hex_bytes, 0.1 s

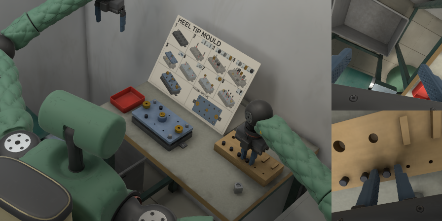R 353 1233 1164, 0 100 0, 69 0 -72, 26. L -163 1093 1756, 0 100 0, 84 0 -54, 110. Camera 1283, 4 66 75, 100 -6 0

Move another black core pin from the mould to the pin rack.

8018007C0800800800C48800800800800800800000
